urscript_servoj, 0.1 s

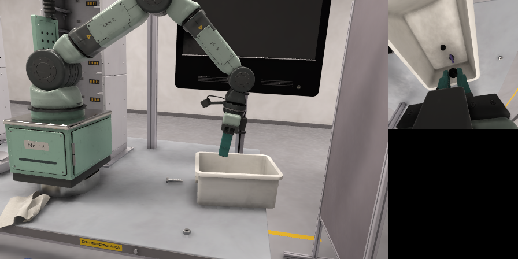R joints -6 49 3 88 -2 51 6, 509 42 158, -15 -1 -99, 6 -100 0, 21. Camera 566 -804 426, -17 96 -24, 98 19 4
servoj([-0.0981, 0.8568, 0.0562, 1.5418, -0.0361, 0.8954, 0.1020])
rq_move(199)

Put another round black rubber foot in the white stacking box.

servoj([-0.1305, 0.9276, 0.0604, 1.3958, -0.0336, 0.9583, 0.1214])
rq_move(255)
